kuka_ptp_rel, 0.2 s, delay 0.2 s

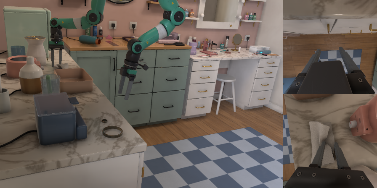R joints 35 3 80 -158 91 -108, 258 -272 931, 12 37 -92, 95 -31 0, 31. L joints -7 -43 104 3 -50 5, 45 185 888, 17 -6 -98, -2 -100 5, 65. Torso joints 599. Base. Camera 602 1260 1349, -49 -80 -35, -86 50 7

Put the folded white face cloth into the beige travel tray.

R: PTP_REL {A1 0.20, A2 -3.04, A3 4.79, A4 -0.28, A5 -1.74, A6 5.59}
R: GRIP(30.4)
L: PTP_REL {A1 -8.44, A2 0.71, A3 4.88, A4 2.02, A5 -0.55, A6 5.71}
L: GRIP(29.8)
